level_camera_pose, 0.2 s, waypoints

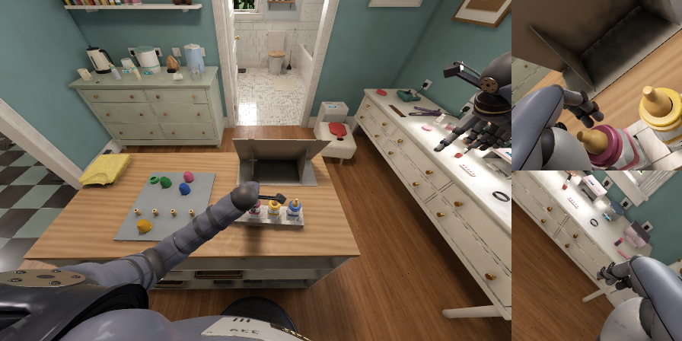R 556 301 370, 0 100 0, 97 0 23, 96, tips 15 -12 123, 21 106 124, 4 106 125, -13 107 122, -28 104 102. L -6 583 363, 1 100 2, -7 2 -100, 55, tips 15 -11 124, 24 -82 125, 7 -82 125, -9 -40 65, -21 -39 59. Base. Camera 706, 0 74 67, 100 0 0
R639575343500600500597500523096t500500500i500500500m500500500r500500500l500500500 L499646341501600502493502400055t500500500i500500500m500500500r500500500l500500500 B500500500

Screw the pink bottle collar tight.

L499646340500600502527502404056r500500499
